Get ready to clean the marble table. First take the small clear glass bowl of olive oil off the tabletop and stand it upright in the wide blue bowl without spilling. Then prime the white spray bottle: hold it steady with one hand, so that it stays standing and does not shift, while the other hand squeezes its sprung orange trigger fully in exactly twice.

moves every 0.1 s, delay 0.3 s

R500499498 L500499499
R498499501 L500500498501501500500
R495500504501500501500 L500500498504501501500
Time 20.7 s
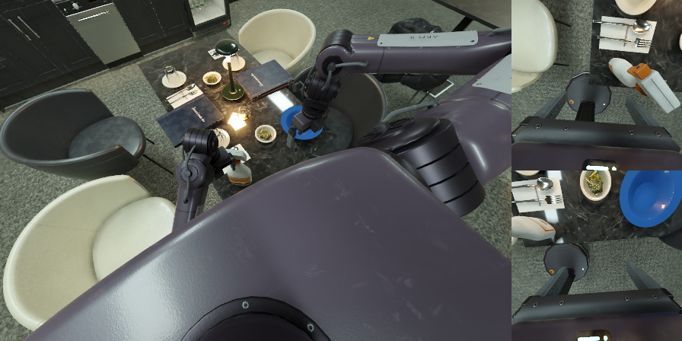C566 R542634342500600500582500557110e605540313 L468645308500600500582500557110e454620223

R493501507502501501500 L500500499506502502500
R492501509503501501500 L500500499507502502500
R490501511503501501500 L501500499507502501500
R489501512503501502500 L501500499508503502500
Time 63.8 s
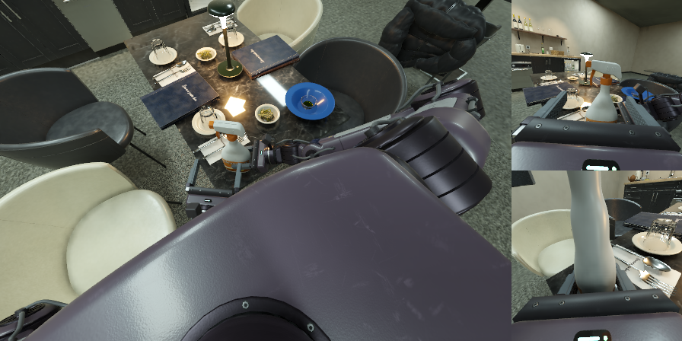C566 R479652328407535509510500600056e598575315 L474617306510500599599500490110e399606213

L499500498
L499501498
hold
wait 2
R499499499500500500534
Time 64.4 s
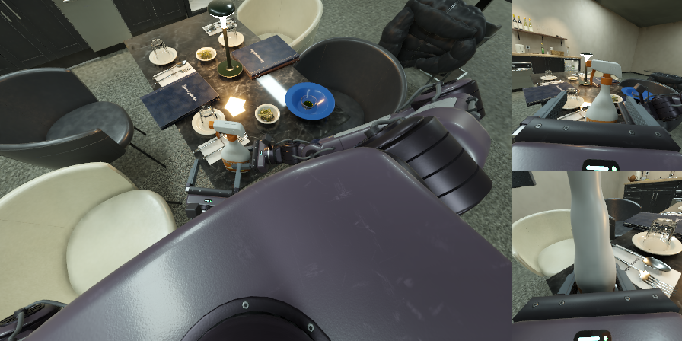C566 R479652328407535509510500600056e598575315 L474617306510500599599500490110e398606212

hold
hold
hold
hold
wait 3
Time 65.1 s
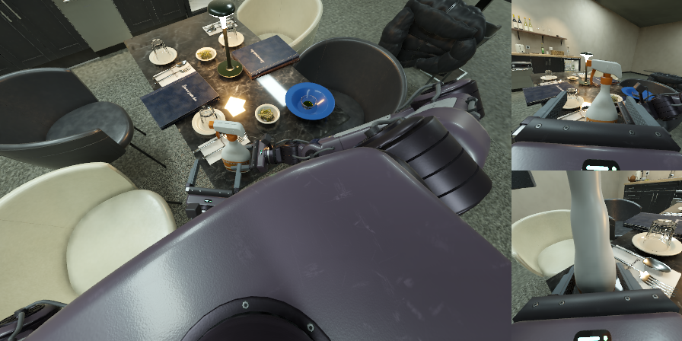C566 R479652328407534509509500600085e598575315 L474617306510500599599500490110e398606212

R503499498500500500506
R507497498
R511495498
R513494497
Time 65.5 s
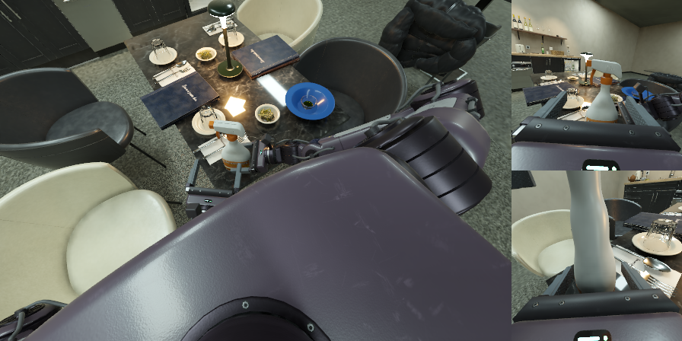C566 R479652328407534509510500600096e598575315 L474617306510500599599500490110e399606212

R516493497501500500503
R518493497
R520492497
R521491497
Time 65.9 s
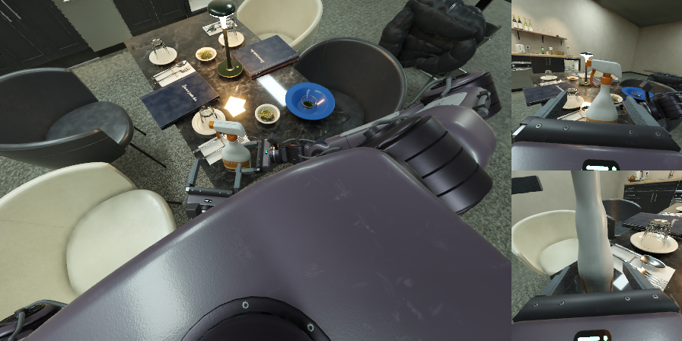C566 R485650327407534509510500600099e600571314 L474617306510500599599500490110e399606212

R523491497500500500504
R523490497
R523490497
R522491497
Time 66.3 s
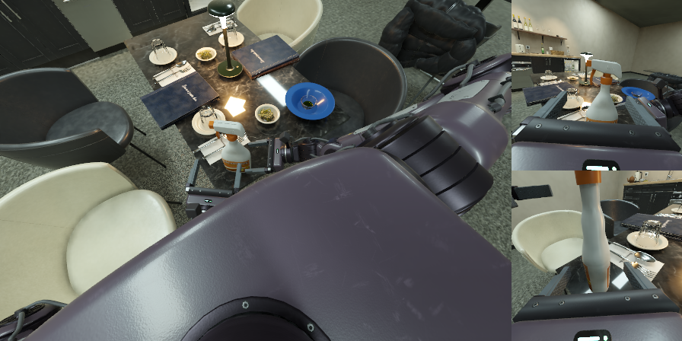C566 R494647326407535509510500600103e603562313 L474617306510500599599500490110e399606212

R522491497500500501504
R521492497
R519492497500500500500
R518493497
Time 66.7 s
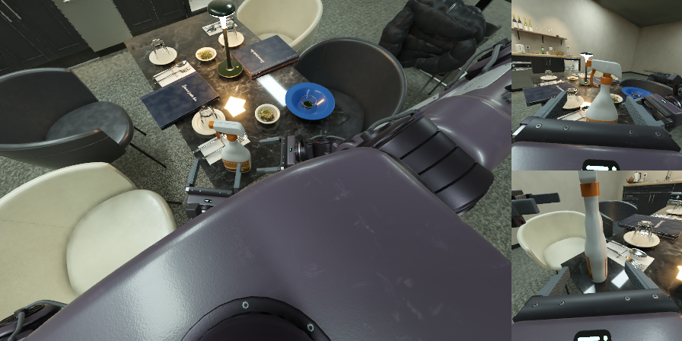C566 R504643325407535509510500600107e605552313 L474617306510500599599500490110e398606212

R515494497
R511495498
R507497498
R503498498
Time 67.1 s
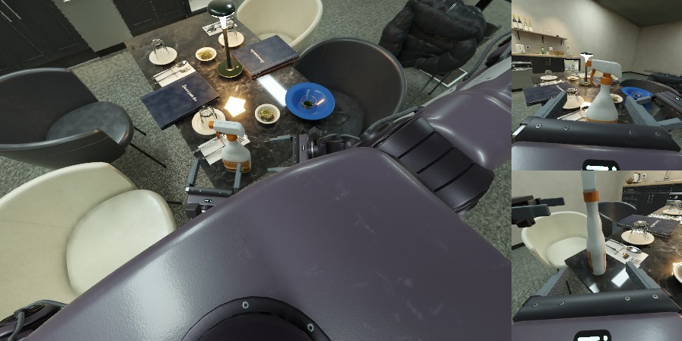C566 R513640324407534509510500600107e605543312 L473617306510500599599500490110e398606212

hold
hold
hold
hold
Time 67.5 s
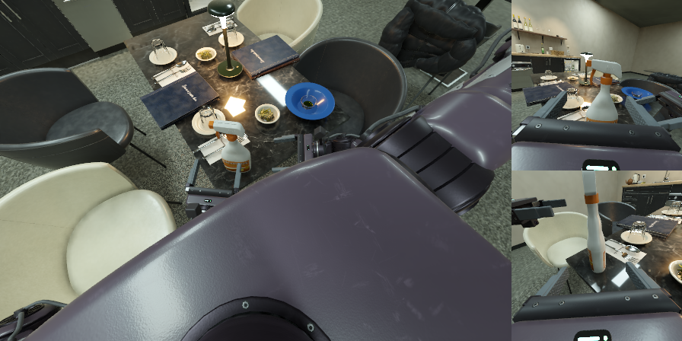C566 R515639324407534509510500600107e605542311 L473617306510500599599500490110e398606212

hold
hold
hold
hold
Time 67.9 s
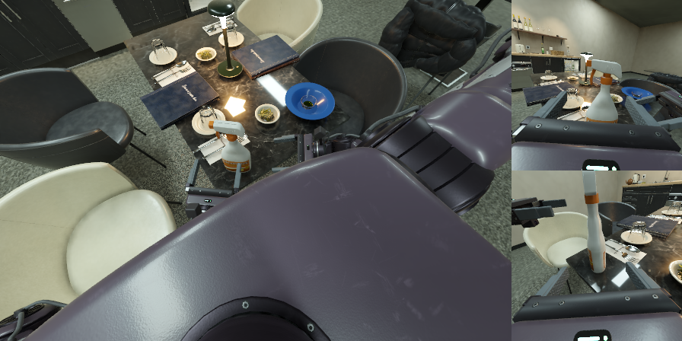C566 R515639324407534509510500600107e605542311 L473617306510500599599500490110e398606212

hold
hold
hold
hold
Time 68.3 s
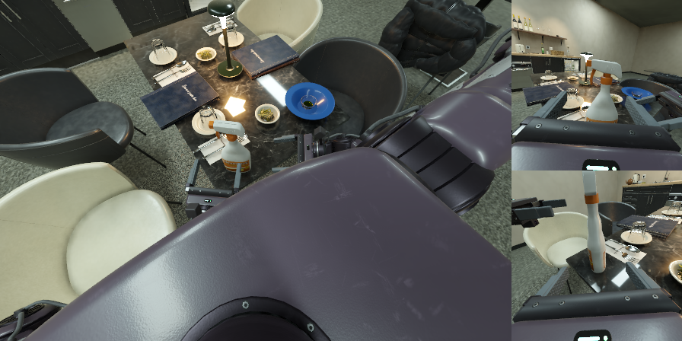C566 R515639324407534509510500600107e605542311 L473617306510500599599500490110e398606212

done
